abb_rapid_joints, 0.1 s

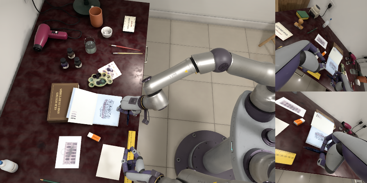R joints -22 67 59 123 -40 -117, 660 41 37, 0 0 -100, 99 -12 0, 0, tips 16 40 114, 24 58 113, 5 32 79, -11 28 71. L joints 13 29 122 -45 -28 105, 605 252 171, 43 -85 -30, -71 -53 47, 0, tips 17 -39 137, 23 -62 138, 5 -33 85, -11 -29 74. Camera 587 462 1121, 5 -45 -89, -97 -23 7
T_ROB_R: MoveAbsJ [-21.7,66.6,58.9,122.8,-39.7,-117.2], vmax, fine, tool0;
T_ROB_R: g_MoveTo 0.0;
T_ROB_R: Set_thumb [16.5,40.0,114.0];
T_ROB_R: Set_index [23.7,58.1,113.1];
T_ROB_R: Set_middle [5.5,31.7,79.4];
T_ROB_R: Set_ring [-11.0,27.9,71.0];
T_ROB_L: MoveAbsJ [13.0,28.9,122.2,-45.0,-27.7,105.5], vmax, fine, tool0;
T_ROB_L: g_MoveTo 0.0;
T_ROB_L: Set_thumb [16.6,-39.4,137.4];
T_ROB_L: Set_index [23.3,-61.6,137.8];
T_ROB_L: Set_middle [5.5,-33.1,84.7];
T_ROB_L: Set_ring [-11.0,-28.6,73.9];

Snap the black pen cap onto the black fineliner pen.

T_ROB_R: MoveAbsJ [-22.5,65.3,62.0,116.5,-39.2,-109.1], vmax, fine, tool0;
T_ROB_R: Set_thumb [18.1,52.2,104.6];
T_ROB_R: Set_index [22.7,47.2,105.8];
T_ROB_R: Set_middle [5.5,31.6,79.2];
T_ROB_R: Set_ring [-11.0,27.9,70.8];
T_ROB_L: Set_thumb [17.6,-45.8,135.8];
T_ROB_L: Set_index [23.4,-55.9,135.9];
T_ROB_L: Set_middle [5.5,-32.9,84.8];
T_ROB_L: Set_ring [-11.0,-28.7,73.3];
